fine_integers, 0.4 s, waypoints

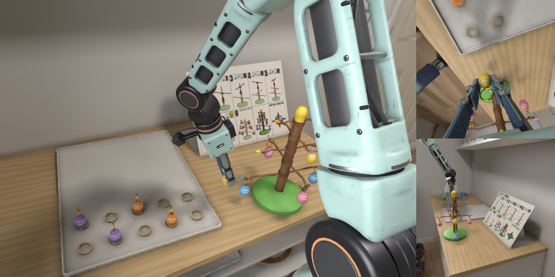R 432 -71 896, -4 -36 -93, 99 -12 0, 28. Base. Camera -60 279 1424, 72 -41 -57, -45 -89 7
43172,-7081,89588,21412,19024,-4085,2757,0,0,0

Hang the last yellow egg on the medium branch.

42921,-12711,93169,21772,18583,-4275,1652,-8,1,0
